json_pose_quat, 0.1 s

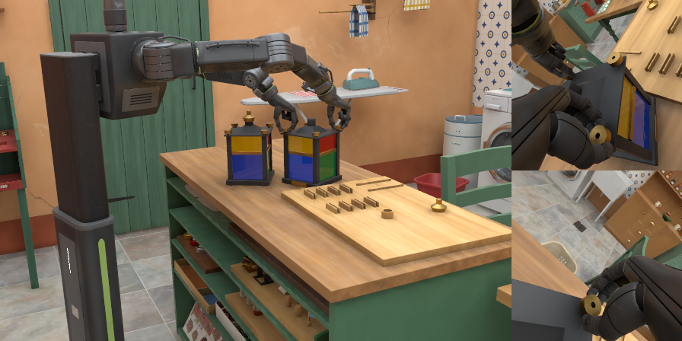R 701 -272 193, -2 1 -100, 97 -26 -2, 17, tips 11 24 104, 20 54 105, 5 53 105, -8 34 53, -17 33 48. L 558 -166 193, -1 2 -100, -75 66 2, 17, tips 13 -25 104, 20 -54 105, 5 -55 105, -8 -34 51, -17 -33 46. Base. Camera -747 -1565 572, 62 74 -26, 76 -65 -3
{"right": {"position": [0.701, -0.272, 0.193], "rotation": [0.008, -0.792, -0.610, 0.005], "gripper": 0.017, "thumb": [0.011, 0.024, 0.104], "index": [0.020, 0.054, 0.105], "middle": [0.005, 0.053, 0.105], "ring": [-0.008, 0.034, 0.053], "little": [-0.017, 0.033, 0.048]}, "left": {"position": [0.558, -0.166, 0.193], "rotation": [0.000, -0.411, 0.912, 0.009], "gripper": 0.017, "thumb": [0.013, -0.025, 0.104], "index": [0.020, -0.054, 0.105], "middle": [0.005, -0.055, 0.105], "ring": [-0.008, -0.034, 0.051], "little": [-0.017, -0.033, 0.046]}, "base": [0.000, 0.000, 0.000]}

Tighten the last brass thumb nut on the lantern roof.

{"right": {"position": [0.702, -0.271, 0.194], "rotation": [0.001, -0.938, -0.348, 0.004], "gripper": 0.002, "thumb": [0.012, 0.028, 0.103], "index": [0.020, 0.052, 0.104], "middle": [0.005, 0.051, 0.104], "ring": [-0.008, 0.034, 0.052], "little": [-0.017, 0.033, 0.047]}, "left": {"position": [0.560, -0.164, 0.194], "rotation": [-0.001, -0.126, 0.992, 0.000], "gripper": 0.002, "thumb": [0.013, -0.029, 0.103], "index": [0.020, -0.052, 0.104], "middle": [0.005, -0.052, 0.104], "little": [-0.017, -0.033, 0.045]}}
